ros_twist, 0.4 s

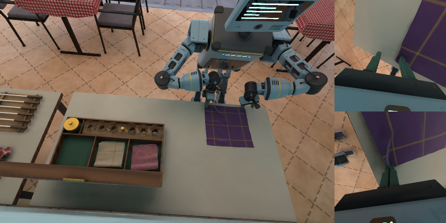R 381 -133 28, 31 0 -95, 95 0 31, 2. L 370 156 25, 0 34 -94, 14 -93 -34, 50. Base. Camera 1032 -425 1022, -50 3 -86, -5 100 6

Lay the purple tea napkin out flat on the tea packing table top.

right_twist: {linear: {x: 0.000, y: 0.000, z: 0.000}, angular: {x: 0.00, y: 0.00, z: 0.00}}
right_gripper: {position: 0.009}
left_twist: {linear: {x: 0.000, y: 0.000, z: 0.000}, angular: {x: 0.00, y: 0.00, z: 0.00}}
left_gripper: {position: 0.050}
cmd_vel: {linear: {x: 0.000, y: 0.000}, angular: {z: 0.000}}
